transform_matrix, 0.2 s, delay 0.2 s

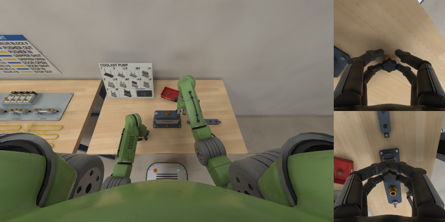R 472 -96 190, 0 0 -100, -99 11 0, 0, tips 18 -10 142, 18 3 139, -18 24 146, -18 -22 145. L 351 181 33, 0 0 -100, -65 76 0, 22, tips 19 19 146, 18 -19 146, -18 -22 147, -18 22 147. Base. Head 0 60. Camera 99 0 833, 50 0 -87, 0 -100 0
right matrix: -0.113 -0.994 -0.001 0.472 -0.994 0.113 -0.005 -0.096 0.005 0.000 -1.000 0.190; gripper: 0.000; thumb: 0.018 -0.010 0.142; index: 0.018 0.003 0.139; middle: -0.018 0.024 0.146; ring: -0.018 -0.022 0.145
left matrix: -0.764 -0.645 -0.002 0.351 -0.645 0.764 -0.003 0.181 0.004 -0.001 -1.000 0.033; gripper: 0.022; thumb: 0.019 0.019 0.146; index: 0.018 -0.019 0.146; middle: -0.018 -0.022 0.147; ring: -0.018 0.022 0.147
base: 0.000 0.000 0.000
head: -0.001 1.046

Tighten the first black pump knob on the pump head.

right matrix: -0.610 -0.792 -0.005 0.463 -0.792 0.610 -0.005 -0.093 0.008 0.001 -1.000 0.192; thumb: 0.019 -0.010 0.141; index: 0.018 0.005 0.140; middle: -0.018 0.001 0.138; ring: -0.018 -0.002 0.138
left matrix: -0.764 -0.645 -0.002 0.351 -0.645 0.764 -0.002 0.181 0.003 0.000 -1.000 0.033; thumb: 0.019 0.019 0.147; index: 0.018 -0.019 0.147; middle: -0.018 0.016 0.127; ring: -0.018 -0.015 0.127
base: 0.000 0.000 -0.001
head: 0.000 1.044
